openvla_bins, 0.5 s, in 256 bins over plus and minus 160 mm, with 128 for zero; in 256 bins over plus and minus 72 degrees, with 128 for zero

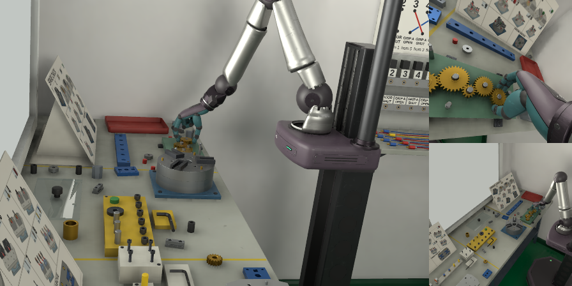R -98 -15 1985, -12 95 29, -98 -15 10, 39, tips 14 20 125, 24 75 126, 6 75 125, -10 43 56, -22 42 51. Base. Camera 631, 11 -95 -30

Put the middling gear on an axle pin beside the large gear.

127 128 128 128 128 128 66 128 128 128 128 128 128 128 128 128 128 128 128 128 128 128 128 128 128
